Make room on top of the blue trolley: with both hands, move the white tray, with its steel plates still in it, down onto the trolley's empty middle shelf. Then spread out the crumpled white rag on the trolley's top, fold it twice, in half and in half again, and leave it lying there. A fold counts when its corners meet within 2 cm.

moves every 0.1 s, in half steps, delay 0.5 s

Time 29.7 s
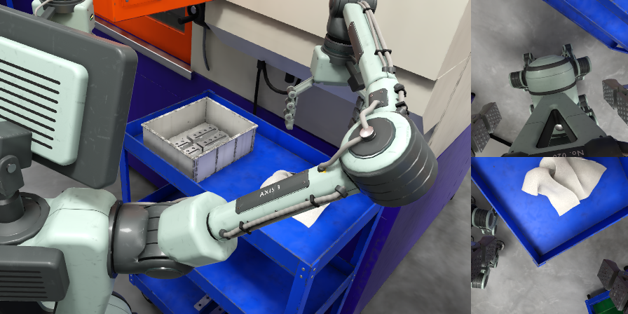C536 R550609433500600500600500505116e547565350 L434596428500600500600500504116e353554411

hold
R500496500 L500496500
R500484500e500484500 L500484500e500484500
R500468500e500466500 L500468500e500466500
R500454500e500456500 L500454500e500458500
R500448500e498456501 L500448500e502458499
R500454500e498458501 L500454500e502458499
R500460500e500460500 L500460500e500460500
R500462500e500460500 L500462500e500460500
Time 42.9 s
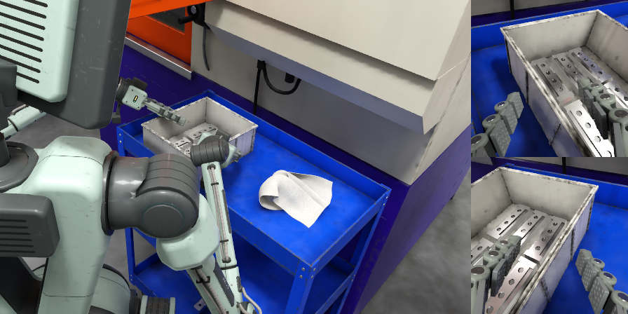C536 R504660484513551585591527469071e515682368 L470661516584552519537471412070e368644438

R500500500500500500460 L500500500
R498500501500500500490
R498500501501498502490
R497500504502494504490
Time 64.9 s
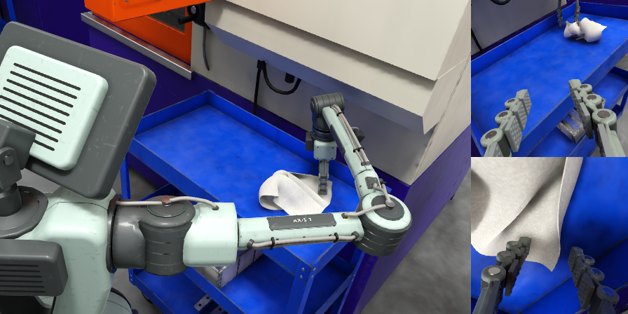C536 R572673472519598510515488598046e570621382 L444640477589542515517500401050e327655426

R498504492500500500491
R500504491502500499493
R500504491502500499494
R501500488
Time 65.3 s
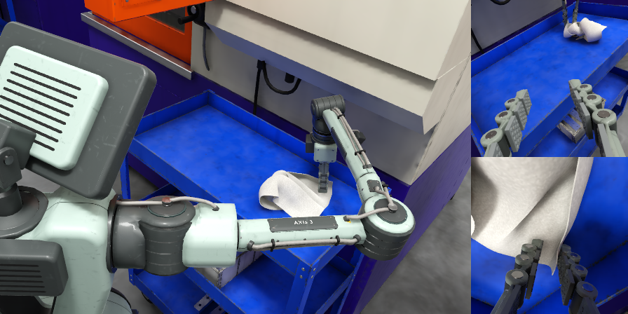C536 R572673470519598511515486598021e570621379 L444640477589542515517500401050e327655426

R498500488
R498502492
hold
hold
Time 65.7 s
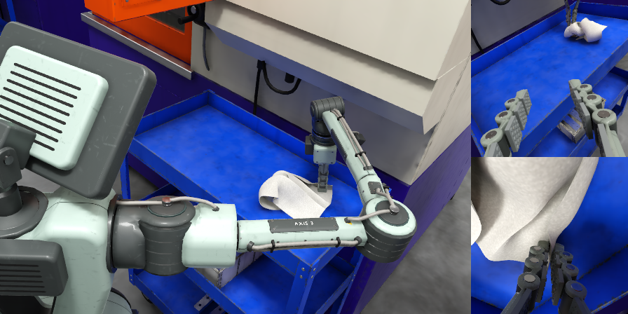C536 R571673468519598511514486598004e570620377 L444640477589542515517500401050e327655426

R488476495512498496500
R473450491523494492500
R466436495525492492500
R462438502519492493500
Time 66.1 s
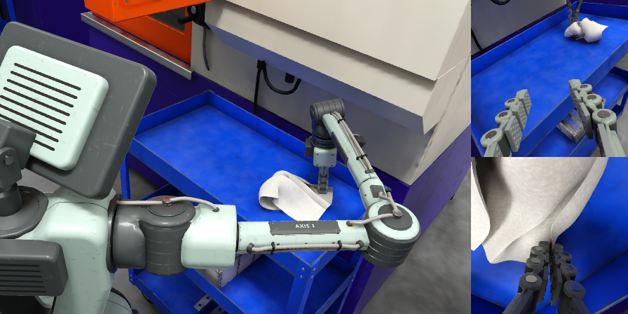C536 R571673466519597512515485598003e571620375 L444640477589542515517500401050e327655426

R455434510512490494500
R447430516506490495500
R443430521502490495500
R441430522499488494500
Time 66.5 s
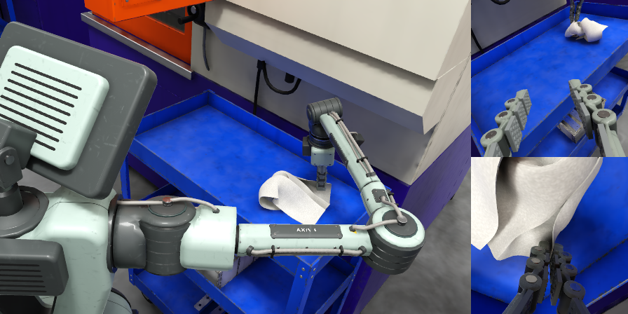C536 R568668465522595521512476596003e571618369 L444640477589542515517500401050e327655426

R441428522497488495500
R440430520497490495500
R442432519497490495500e483486576 Le500502500
R445432515496490493500
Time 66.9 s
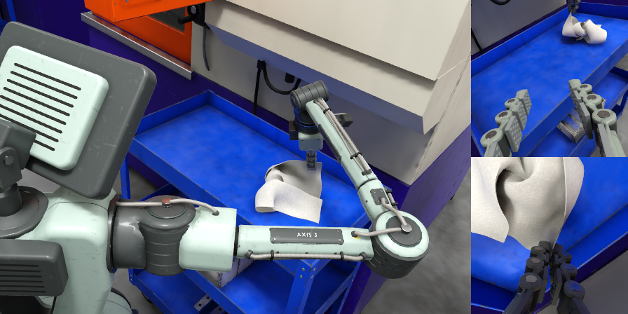C536 R558653467525591533503466594003e571618369 L444640477589542515517500401050e327655426

R450438512496492493500
R455450510495492494500e479458547
R458450511495492494500e481432528
R453440509496492493500e477418521
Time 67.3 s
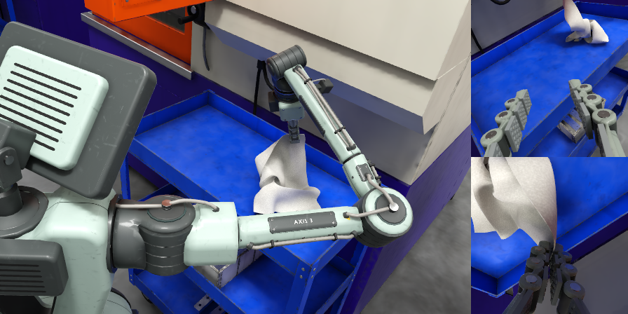C536 R543635472527590534493467594003e568618389 L444640477589542515517500401050e327655426

R451436510496492493500e469414523
R455434508495492491500e466416518
R459436508494492492500e463418515
R464438505495494494500e462424509
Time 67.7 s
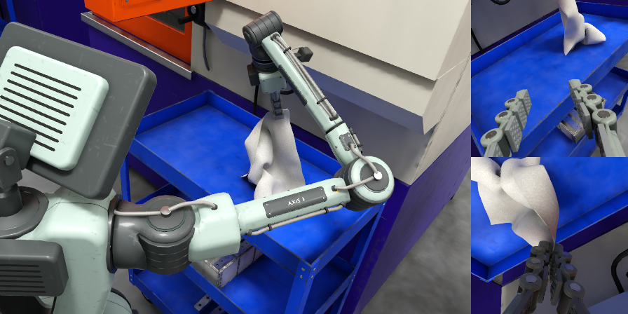C536 R533622474529590532485471595003e563608401 L444640477589542515517500401050e327655426

R471438504495494494500e462430504
R475440504495494494500e460434501
R478442505495496494500e458434497
R481442503495496494500e456436494
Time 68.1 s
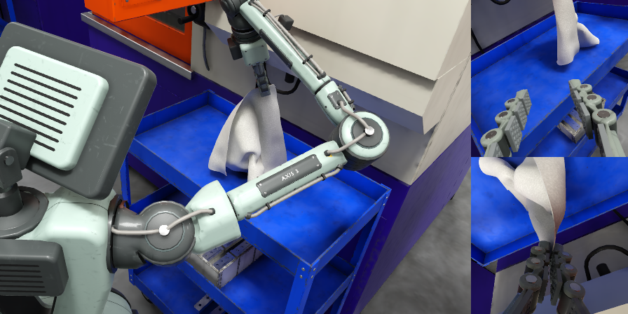C536 R522608476533589530477476594003e556589405 L444640477589542515517500401050e327655426

R485452501495496496500e461450495
R491476500e479476499
R498494501e494492501
hold
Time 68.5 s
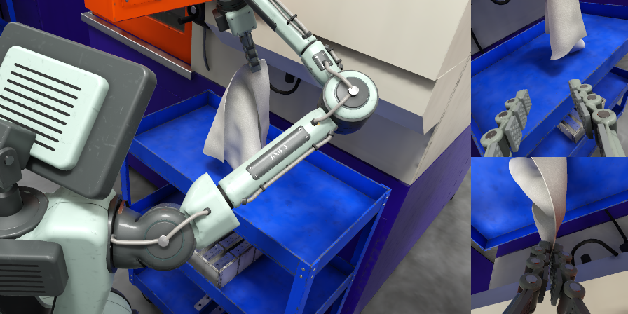C536 R516595477536589528473482594003e549577406 L444640477589542515517500401050e327655426

hold
R500500500499500498500
hold
R500500500500500500500
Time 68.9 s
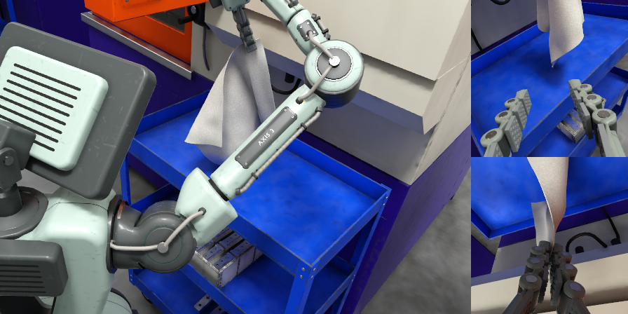C536 R513586478538589525470486594003e541567405 L444640477589542515517500401050e327655426

hold
hold
R500500500
hold
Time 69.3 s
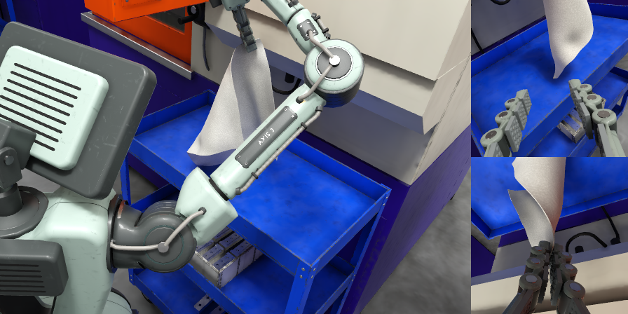C536 R513586478539589525470486594003e541566405 L444640477589542515517500401050e327655426

hold
hold
hold
hold
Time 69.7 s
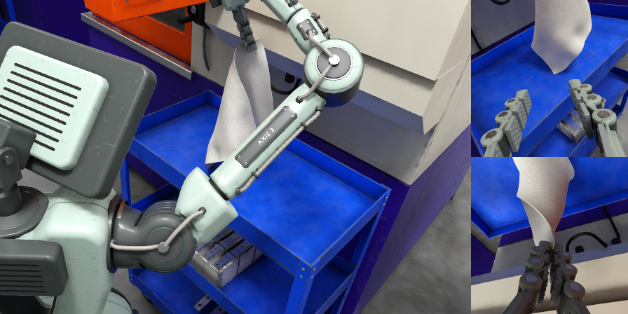C536 R513586478539589525470486594003e541566405 L444640477589542515517500401050e327655426

hold
hold
hold
hold
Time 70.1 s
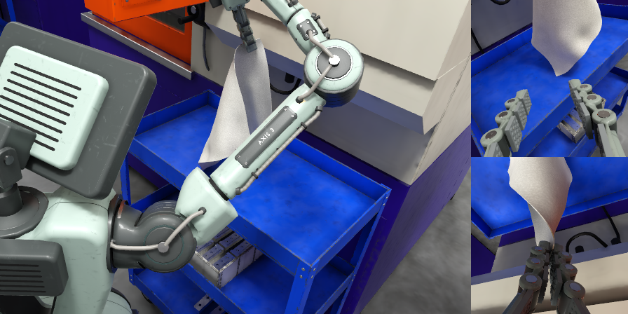C536 R513586478539589525470486594003e541566405 L444640477589542515517500401050e327655426

hold
hold
hold
hold
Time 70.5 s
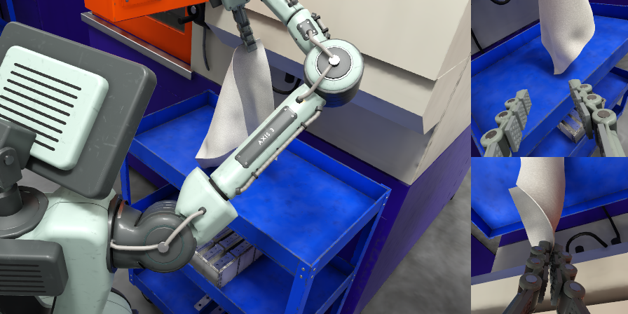C536 R513586478539589525470486594003e541566405 L444640477589542515517500401050e327655426

hold
hold
hold
hold
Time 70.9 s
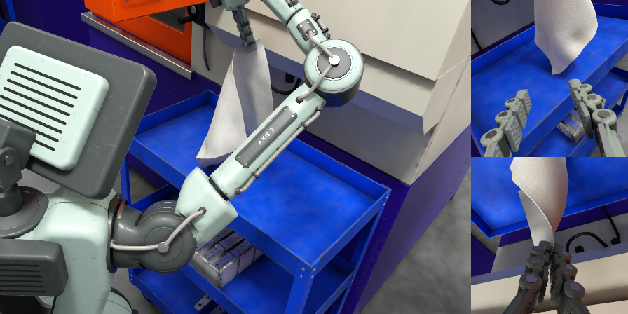C536 R513586478539589525470486594003e541566405 L444640477589542515517500401050e327655426

hold
hold
hold
hold
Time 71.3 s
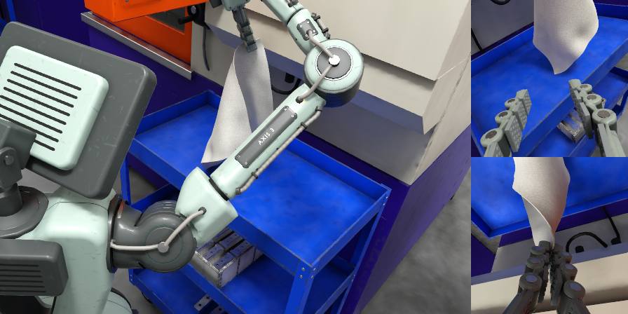C536 R513586478539589525470486594003e541566405 L444640477589542515517500401050e327655426

hold
hold
hold
hold
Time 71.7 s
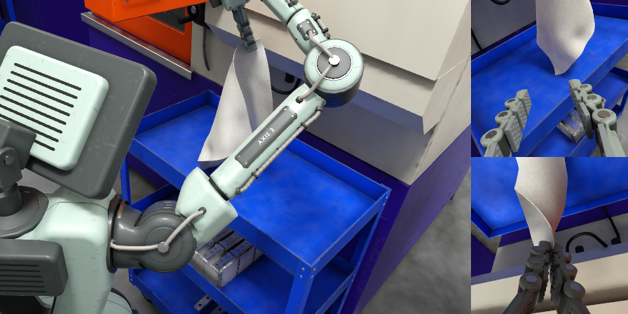C536 R513586478539589525470486594003e541566405 L444640477589542515517500401050e327655426

hold
hold
hold
hold
